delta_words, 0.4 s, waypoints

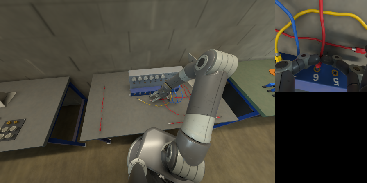R 256 859 511, 1 97 22, -96 7 -28, 1, tips 0 -15 159, 30 111 167, 0 9 160, -30 115 165. Base. Head 24 56. Camera 1698, 0 83 55, 100 0 0

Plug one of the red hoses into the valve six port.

R left 5 away 27 tipaway 1 close 1t500509495i500493505m500489494r500492506 B500500500
